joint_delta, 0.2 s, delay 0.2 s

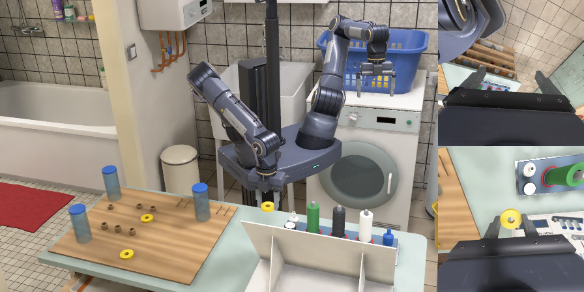R joints 41 22 37 106 -38 61 64, 418 -317 171, 0 0 -100, 76 65 0, 46. L joints -32 -31 -16 116 -24 88 -19, 247 280 353, 17 -11 -98, 56 83 0, 110. Torso joints 588. Base. Camera 1595 -1024 1125, -80 37 -47, 46 89 -8

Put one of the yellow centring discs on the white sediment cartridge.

R337593493392475579622491 B500500500
